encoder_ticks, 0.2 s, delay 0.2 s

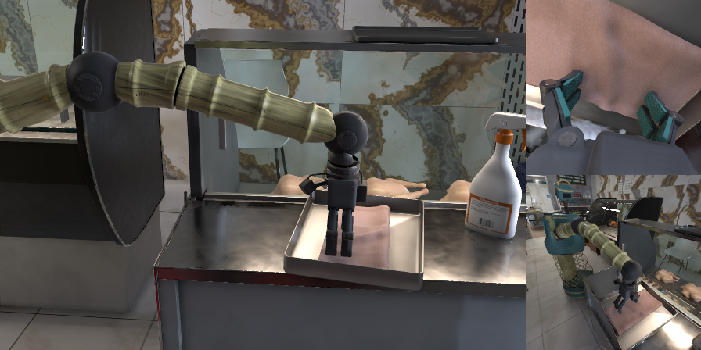R joints 116 36 -22 36 5 -74 5, 804 -862 899, 0 0 -100, -73 -68 0, 100. Torso joints 530. Camera -2 -1589 1493, 59 71 -39, 77 -64 0
3368,2462,1803,2462,2107,1202,2099,100,530

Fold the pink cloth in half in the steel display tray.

3359,2469,1807,2454,2109,1201,2095,106,530
